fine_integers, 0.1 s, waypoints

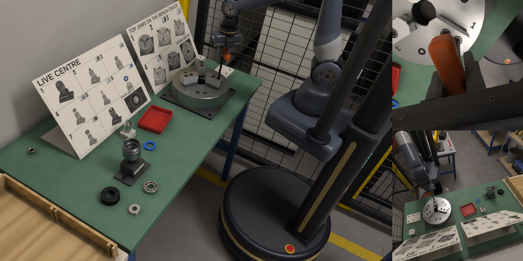R 405 192 211, 0 1 -100, -44 -90 -1, 20. Base. Camera -291 1123 863, 47 -57 -67, -70 -71 11
40455,19198,21069,-30555,7032,65,1953,0,0,0

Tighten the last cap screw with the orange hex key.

40603,19303,21082,-24342,19652,32,6,9,-15,0
